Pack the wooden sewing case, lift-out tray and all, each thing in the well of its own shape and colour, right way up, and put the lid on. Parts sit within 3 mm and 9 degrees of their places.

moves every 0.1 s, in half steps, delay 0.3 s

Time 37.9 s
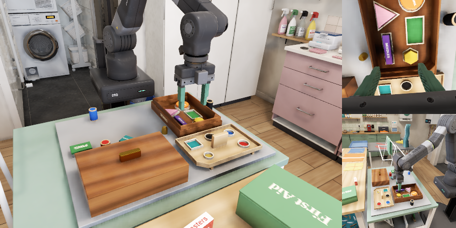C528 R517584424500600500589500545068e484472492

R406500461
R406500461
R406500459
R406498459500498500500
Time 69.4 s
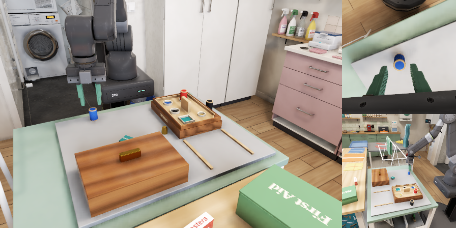C528 R438590436500600500598500519040e448461496

R502526501
R502534501
R500536502
R500532502
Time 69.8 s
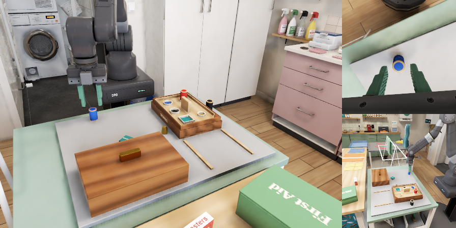C528 R438592436500600500598500519040e448461495

R500524502
R500510502
R500502502
hold
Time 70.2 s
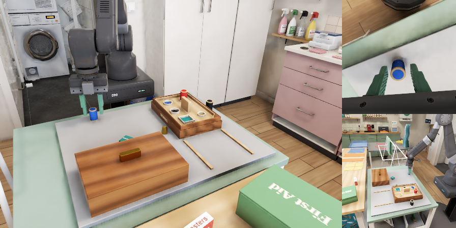C528 R438599436500600500598500519040e449465489

R499498502500500500478
hold
hold
hold
hold
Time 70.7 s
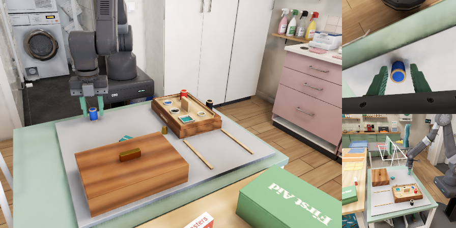C528 R438600436500600500598500519040e449465488

hold
R502490501
R505474503
R518458508
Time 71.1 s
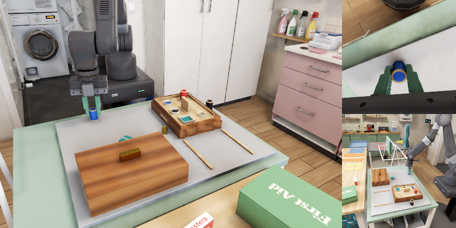C528 R438600436500600500598500519024e449465488

R543446514500504500500
R567448521500506500500
R586460524500508500500
R597476528500510500500
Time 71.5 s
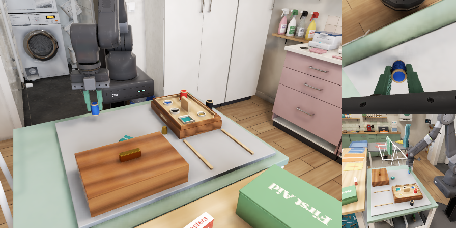C528 R441593436500600500598500519024e450463492

R602486529500508498500
R602494529500508498500
R602498529500510498500
R602498529501510498500
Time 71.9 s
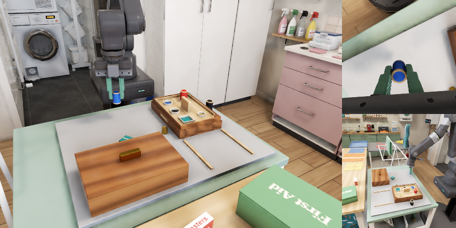C528 R458586441499600500599501513024e456459503

R599498527501508498500
R592500525500506500500
R579500522500506500500
R562500518
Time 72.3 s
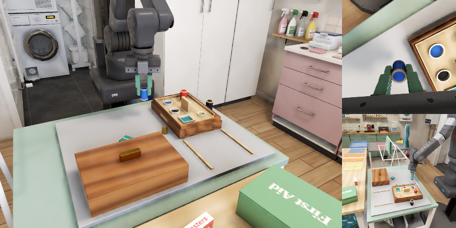C528 R483585448500600500600500506024e464458508

R542500512
R522500507
R507500502
R500500502500500498500
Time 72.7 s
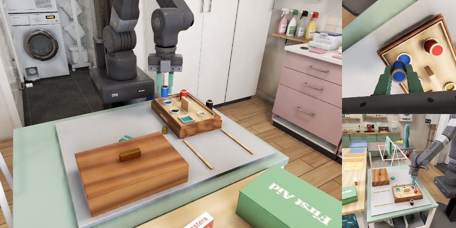C528 R499585452499600500600501502024e471459510

hold
hold
hold
R498498500
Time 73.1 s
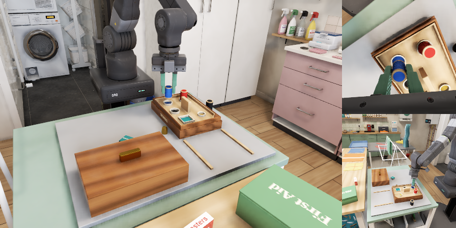C528 R501586453500600500600500502024e472459510

R496498499
hold
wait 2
R499508502
R499518502
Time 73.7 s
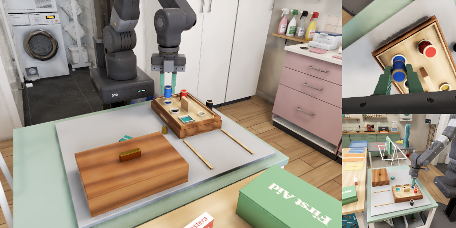C528 R500585453500600500600500502024e472459510

R499522502
R499520502
R500516500
R500514500
hold
